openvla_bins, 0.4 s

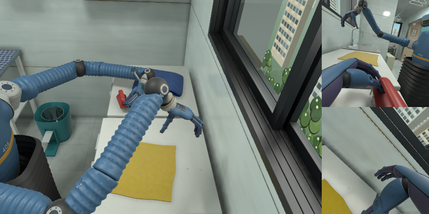R 74 97 1029, -5 78 63, 100 1 6, 116, tips 15 -27 139, 23 111 142, 6 111 142, -11 111 137. L -211 -28 1504, -76 65 3, -35 -44 83, 14, tips 15 -28 145, 23 -58 142, 6 -55 141, -11 -61 137. Camera 996, 4 -78 -63

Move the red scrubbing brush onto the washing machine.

128 128 128 128 128 128 255 128 128 128 128 128 128 128 128 128 128 128 128 127 132 133 138 125 132 1 128 133 129 129 125 129 128 127 128 128 128 128
